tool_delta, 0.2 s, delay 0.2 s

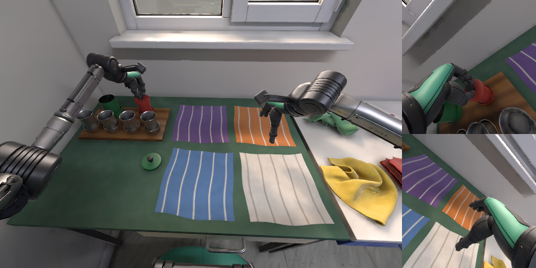R 216 366 357, 0 100 0, 4 0 100, 96, tips 15 -12 123, 21 106 124, 4 106 125, -13 107 122, -28 104 102. L -267 397 578, 3 100 5, -4 5 -100, 12, tips 15 -33 123, 24 -60 124, 7 -61 125, -10 -43 56, -22 -42 51. Base. Camera 1309, 0 75 66, 100 0 0

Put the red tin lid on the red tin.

R500501500 L500501501499500500488t502474489i497515494m499513495r500500500l500500500 B500500500
